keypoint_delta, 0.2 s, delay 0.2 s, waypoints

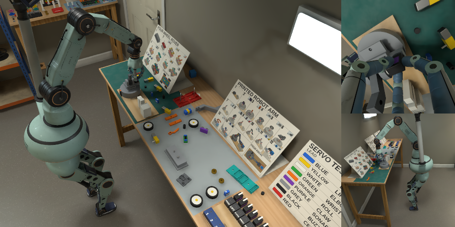R -223 1044 1390, -4 100 -1, 87 3 -50, 17, tips 0 -17 146, 14 8 146, -15 8 146. Base. Camera 2008, -1 70 71, 100 1 0

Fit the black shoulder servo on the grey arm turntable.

R500506499513501493487500508t499510496i495497498m510491494 B501500500
